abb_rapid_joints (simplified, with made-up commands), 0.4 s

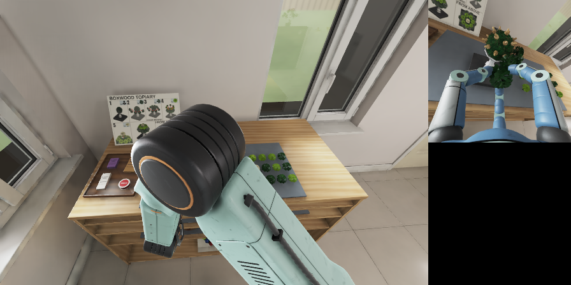R joints -41 34 129 70 -73 81, 467 144 969, 86 -42 -30, -46 -89 -7, 33, tips 0 -21 146, 22 12 146, -23 13 146. Torso joints 269. Base. Head -20 42. Camera 51 182 1526, 70 -25 -67, -34 -94 0
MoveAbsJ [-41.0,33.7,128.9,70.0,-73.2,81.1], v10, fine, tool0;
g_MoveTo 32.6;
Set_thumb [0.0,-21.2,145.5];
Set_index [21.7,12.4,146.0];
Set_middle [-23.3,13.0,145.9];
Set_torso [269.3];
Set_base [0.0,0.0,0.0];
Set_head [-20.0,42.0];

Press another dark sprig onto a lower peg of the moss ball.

MoveAbsJ [-42.1,47.1,115.9,74.4,-88.2,77.9], v150, fine, tool0;
g_MoveTo 18.0;
Set_thumb [0.0,-5.4,138.5];
Set_index [-4.3,2.4,132.0];
Set_middle [1.7,1.0,132.9];
Set_base [-0.1,-0.1,0.0];
Set_head [-19.8,42.1];
